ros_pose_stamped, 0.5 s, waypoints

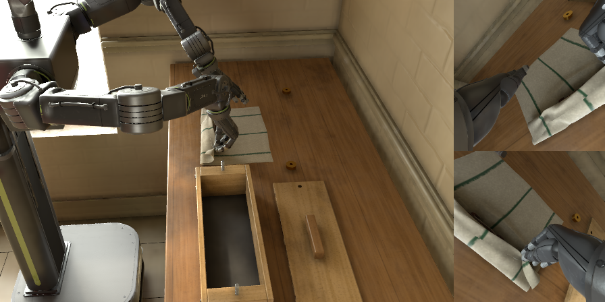R 533 -92 30, -44 0 -90, 90 -1 -44, 0, tips 12 36 105, 18 43 106, 2 40 106, -11 38 102, -23 40 92. L 545 72 70, -19 0 -98, -98 0 19, 26, tips 48 -87 62, 23 -120 82, 4 -129 85, -15 -121 82, -33 -103 72. Base. Camera 474 -1210 893, 6 78 -62, 100 -8 0
right_pose: {position: {x: 0.5328, y: -0.0923, z: 0.0301}, orientation: {x: -0.691, y: -0.687, z: 0.158, w: 0.159}}
right_gripper: {position: 0.0000}
right_thumb: {thumb_x: 0.0122, thumb_y: 0.0362, thumb_z: 0.1054}
right_index: {index_x: 0.0183, index_y: 0.0431, index_z: 0.1058}
right_middle: {middle_x: 0.0017, middle_y: 0.0402, middle_z: 0.1057}
right_ring: {ring_x: -0.0106, ring_y: 0.0384, ring_z: 0.1019}
right_little: {little_x: -0.0230, little_y: 0.0396, little_z: 0.0920}
left_pose: {position: {x: 0.5453, y: 0.0721, z: 0.0695}, orientation: {x: 0.702, y: -0.706, z: -0.068, w: 0.067}}
left_gripper: {position: 0.0255}
left_thumb: {thumb_x: 0.0484, thumb_y: -0.0867, thumb_z: 0.0622}
left_index: {index_x: 0.0225, index_y: -0.1204, index_z: 0.0816}
left_middle: {middle_x: 0.0039, middle_y: -0.1293, middle_z: 0.0855}
left_ring: {ring_x: -0.0148, ring_y: -0.1213, ring_z: 0.0822}
left_little: {little_x: -0.0334, little_y: -0.1033, little_z: 0.0719}
base: {forward: 0.0000, left: 0.0000, turn_left: 0.000}

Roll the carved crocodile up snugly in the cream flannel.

right_pose: {position: {x: 0.5509, y: -0.0926, z: 0.0282}, orientation: {x: -0.691, y: -0.687, z: 0.159, w: 0.159}}
right_gripper: {position: 0.0323}
right_thumb: {thumb_x: 0.0125, thumb_y: 0.0169, thumb_z: 0.1049}
right_index: {index_x: 0.0176, index_y: 0.0611, index_z: 0.1056}
right_middle: {middle_x: 0.0035, middle_y: 0.0616, middle_z: 0.1053}
right_ring: {ring_x: -0.0100, ring_y: 0.0602, ring_z: 0.1021}
right_little: {little_x: -0.0238, little_y: 0.0618, little_z: 0.0922}
left_pose: {position: {x: 0.5222, y: 0.0600, z: 0.0652}, orientation: {x: 0.679, y: -0.733, z: -0.024, w: 0.035}}
left_gripper: {position: 0.0252}
left_thumb: {thumb_x: 0.0459, thumb_y: -0.0872, thumb_z: 0.0626}
left_index: {index_x: 0.0226, index_y: -0.1206, index_z: 0.0814}
left_middle: {middle_x: 0.0039, middle_y: -0.1282, middle_z: 0.0857}
left_ring: {ring_x: -0.0149, ring_y: -0.1217, ring_z: 0.0815}
left_little: {little_x: -0.0332, little_y: -0.1035, little_z: 0.0719}
base: {forward: 0.0002, left: -0.0001, turn_left: 0.000}
